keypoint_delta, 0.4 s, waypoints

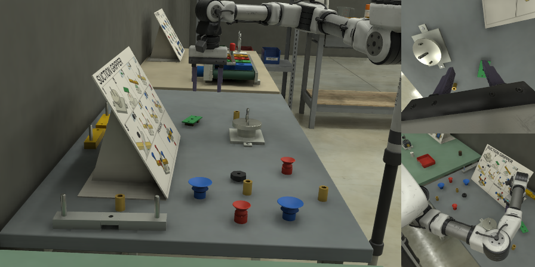R 29 309 1384, 0 100 0, -100 0 4, 62. Base. Camera 452, 1 31 95, 100 -3 0

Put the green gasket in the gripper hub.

R451551582495501476505500525 B500500500
